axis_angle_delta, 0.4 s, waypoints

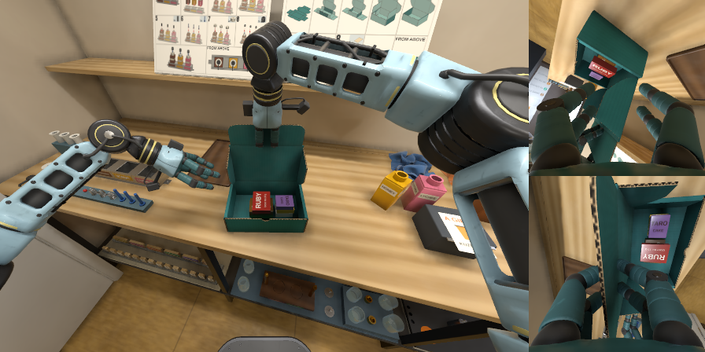R 553 -6 233, 26 0 -97, -97 2 -26, 0, tips 18 -6 130, 19 6 131, -19 6 130, -19 -6 130. L 499 156 158, 16 -75 -64, 85 44 -30, 57, tips 19 37 131, 19 -37 131, -19 -38 131, -19 37 131. Base. Head 0 43. Camera 137 1 495, 73 0 -68, 0 -100 0

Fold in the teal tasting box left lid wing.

right position: 0.0 0.0 0.0; rotation: 0.05 -0.78 0.62 0.2; gripper: 0.0; thumb: 0.0 3.0 -2.1; index: 0.0 -4.3 -4.0; middle: 0.0 -4.0 -3.6; ring: 0.0 4.0 -3.7
left position: -4.4 -0.8 -4.5; rotation: 0.02 0.82 0.57 42.5; gripper: 5.7; index: 0.0 -0.1 -0.1; middle: 0.0 0.1 0.0; ring: 0.0 0.1 -0.1
base: 0.0 0.0 0.0
